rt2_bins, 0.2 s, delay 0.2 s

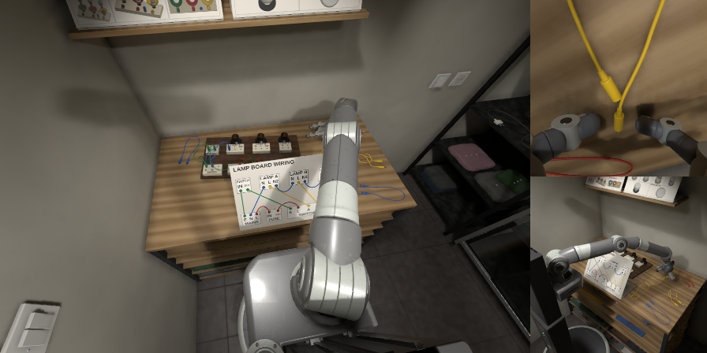R 806 -363 11, 27 -8 -96, 49 87 7, 39, tips 0 -33 159, 30 125 157, 0 29 161, -30 124 157. Base. Head -9 55. Camera 11 145 877, 56 -9 -82, -16 -99 0

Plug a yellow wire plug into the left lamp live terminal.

0 128 128 128 128 128 128 214 128 131 128 128 128 128 128 126 128 128 128 128 128 128 128 128 128
